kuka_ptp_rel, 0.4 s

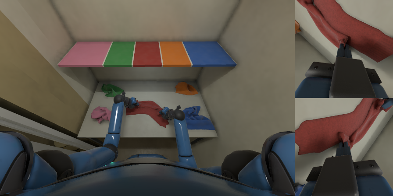R joints -5 -10 117 18 -74 -134, 482 -116 864, 51 34 -79, 49 64 59, 4. L joints -3 8 99 25 -83 -159, 560 91 864, 35 -45 -82, -16 84 -53, 5. Torso joints 682. Base. Head 0 54. Camera 103 0 1598, 58 0 -81, 0 -100 0

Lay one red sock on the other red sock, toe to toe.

R: PTP_REL {A1 -0.53, A2 -2.76, A3 1.34, A4 2.00, A5 0.21, A6 2.02}
R: GRIP(3.4)
L: PTP_REL {A1 2.42, A2 -1.36, A3 0.80, A4 3.25, A5 -3.72, A6 -2.84}
L: GRIP(0.0)
